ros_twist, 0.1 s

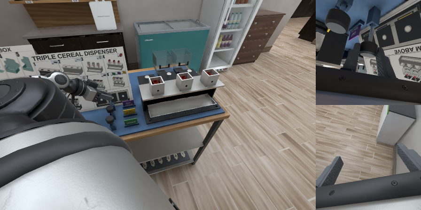R 413 -356 462, 77 -36 -53, -18 -92 36, 110. L 235 546 116, 67 -1 -74, 1 100 0, 33. Base. Head 45 46. Camera 97 57 511, 49 49 -72, 71 -71 0

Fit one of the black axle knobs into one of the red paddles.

right_twist: {linear: {x: 0.000, y: 0.000, z: 0.000}, angular: {x: 0.00, y: 0.00, z: 0.00}}
right_gripper: {position: 0.110}
left_twist: {linear: {x: 0.000, y: 0.014, z: 0.146}, angular: {x: 0.11, y: 0.01, z: -0.09}}
left_gripper: {position: 0.023}
cmd_vel: {linear: {x: 0.000, y: 0.000}, angular: {z: 0.00}}
head: {pan: 0.00, tilt: 0.00}
